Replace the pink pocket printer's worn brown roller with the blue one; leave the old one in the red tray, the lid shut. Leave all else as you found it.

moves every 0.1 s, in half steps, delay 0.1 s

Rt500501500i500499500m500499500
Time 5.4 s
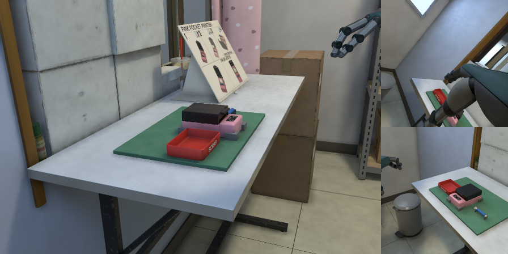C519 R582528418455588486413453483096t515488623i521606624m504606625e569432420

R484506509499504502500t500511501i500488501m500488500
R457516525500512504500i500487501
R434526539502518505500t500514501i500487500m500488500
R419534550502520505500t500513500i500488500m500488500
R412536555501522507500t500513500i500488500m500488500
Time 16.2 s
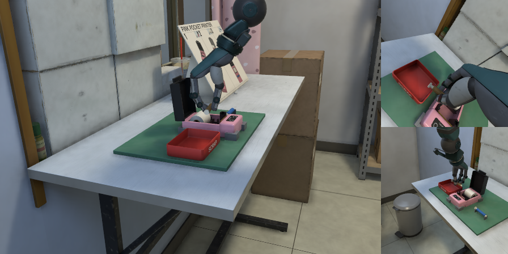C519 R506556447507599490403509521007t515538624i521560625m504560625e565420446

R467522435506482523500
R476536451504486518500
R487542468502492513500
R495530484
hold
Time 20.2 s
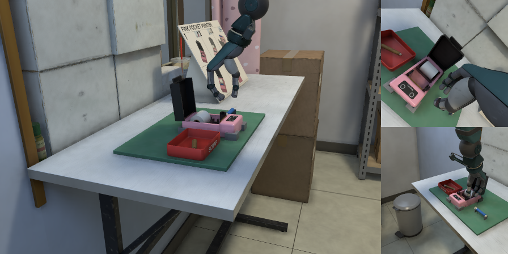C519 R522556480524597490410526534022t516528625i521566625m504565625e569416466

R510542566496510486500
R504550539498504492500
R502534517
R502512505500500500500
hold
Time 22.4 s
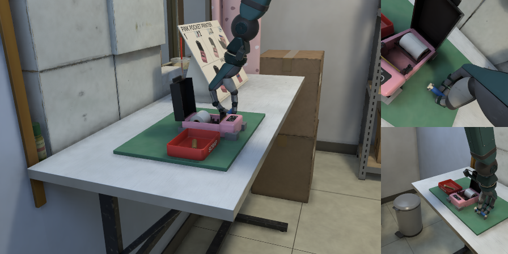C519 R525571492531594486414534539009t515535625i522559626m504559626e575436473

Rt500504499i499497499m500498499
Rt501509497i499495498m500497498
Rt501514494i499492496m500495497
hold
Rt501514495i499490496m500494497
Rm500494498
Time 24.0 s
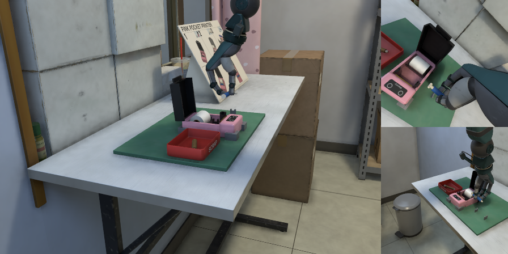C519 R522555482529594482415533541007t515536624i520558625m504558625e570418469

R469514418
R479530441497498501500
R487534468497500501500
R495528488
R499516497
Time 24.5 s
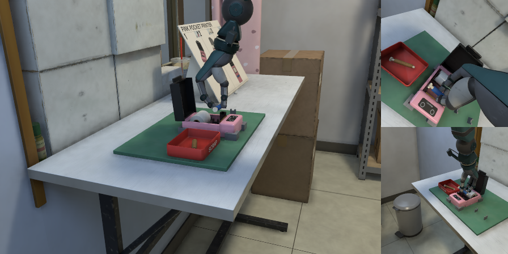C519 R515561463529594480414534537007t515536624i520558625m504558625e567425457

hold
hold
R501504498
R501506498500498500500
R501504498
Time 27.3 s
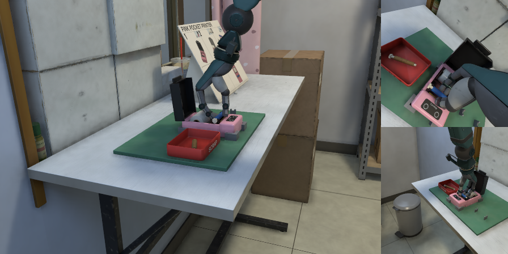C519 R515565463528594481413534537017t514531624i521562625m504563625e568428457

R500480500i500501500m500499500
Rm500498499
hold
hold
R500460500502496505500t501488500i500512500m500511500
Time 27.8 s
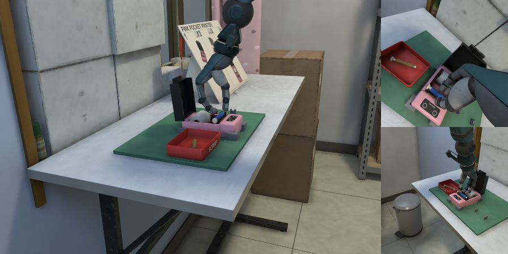C519 R515561463529594480413534537018t514531624i521563625m504564625e567424457

R500422500505494512500t501480500i501520500m500519500
R494404503506494514500
R484408509506496514500t500489500
R458422519506496514500i500503500
R437442528508494515500
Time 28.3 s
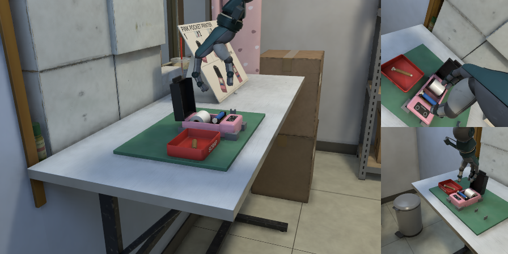C519 R513543464519597485409523534055t515512624i521582625m504582626e567406457

R426462533509494514500
R423478534507496513500
R428496532504500509500
R437512528502502505500
R457534518
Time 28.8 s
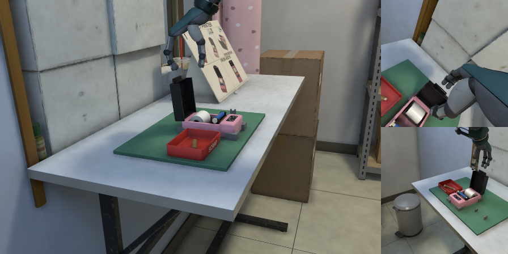C519 R493534472508599491406511532057t515511625i521583626m504583626e567407459

R476550510
R502562501
R517562493
R514540494
hold
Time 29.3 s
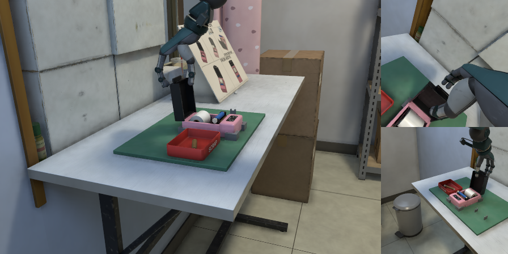C519 R489548473507599491406510532057t515511625i521583626m504583626e568425459

hold
hold
R517490493
R535480485502498501500
R553474476
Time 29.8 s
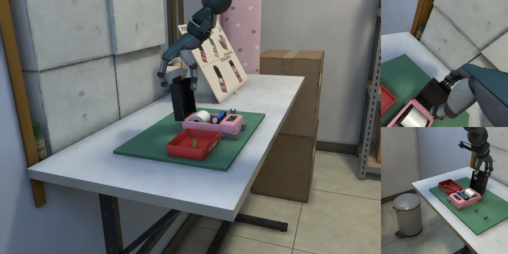C519 R491548473507599491406509532057t515511625i521583626m504583626e568423459

R567476472500498500500
R573488469
R575504465499498497500
R573520466499496497500
R566532470
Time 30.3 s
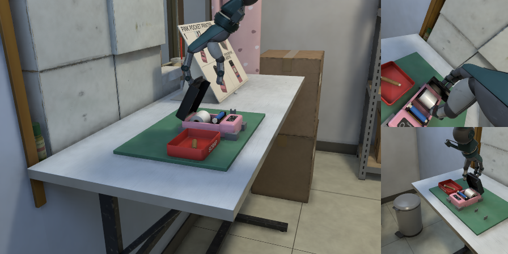C519 R509544466506599492405509530057t515511625i521583626m504583626e567408457

R555540477500498500500
R542542481500498500500
R530538487
R521532491
R514524494
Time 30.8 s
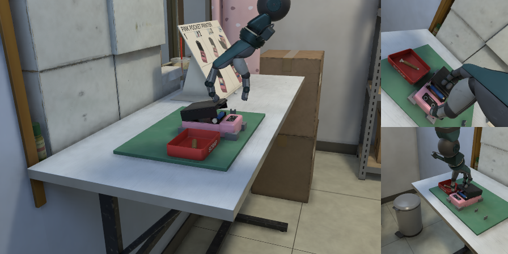C519 R522554460507599492404509528057t515511625i521583626m504583626e566413456

R509520496
hold
R503504499
hold
hold
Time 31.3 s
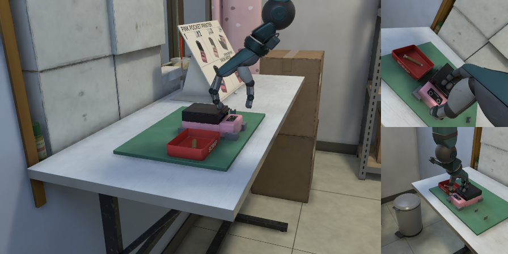C519 R524558459506599492404508528057t515511625i521583626m504583625e566417456

R509474496t500489500i500511500m500512500
R518446492499498497500m500514500
R542432481m500510500
R566434470500496500500m500502500
R570446467500496500500
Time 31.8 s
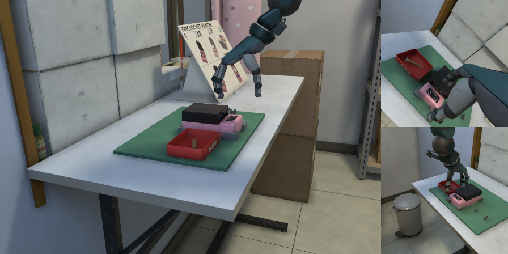C519 R531546457507599492404509527079t515500625i521594626m504596625e567402454

R561458471500496500500
R536478483
R511494492499498497500
hold
hold
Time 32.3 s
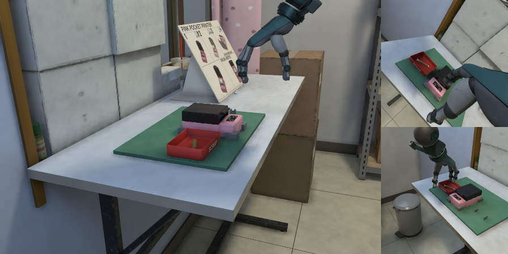C519 R541539452507599492403509524080t515500625i521594626m504595625e567396452

R500498500
hold
hold
hold
hold
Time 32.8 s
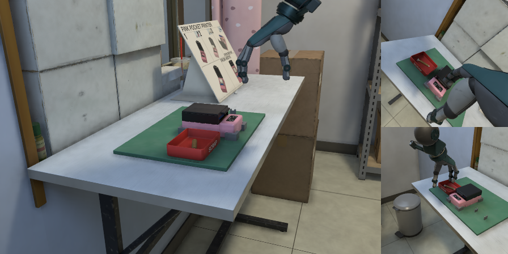C519 R541539452508599492403509524080t515500625i521594626m504595625e567396452

hold
hold
hold
hold
hold
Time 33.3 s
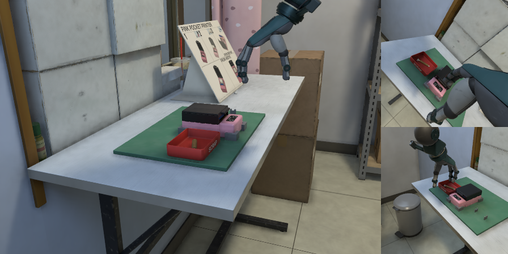C519 R541539452508599492403509524080t515500625i521594626m504595625e567396452

done
